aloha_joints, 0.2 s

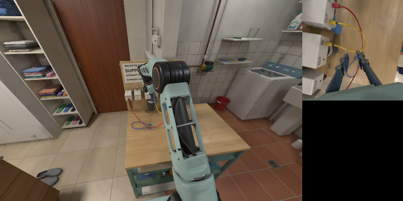R joints -5 39 3 71 -20 66 80, 654 -5 271, 13 -27 -95, -91 -41 0, 30. Torso joints 430. Base. Head -9 35. Camera 7 122 743, 80 -12 -58, -15 -99 0
[-0.092, 0.675, 0.048, 1.243, -0.352, 1.153, 1.405, 0.21, 0.430, 0.000, 0.000, 0.000, -0.151, 0.620]

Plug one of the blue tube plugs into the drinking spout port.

[-0.140, 0.711, 0.017, 1.201, -0.332, 1.202, 1.553, 0.20, 0.430, 0.000, 0.000, 0.000, -0.151, 0.618]
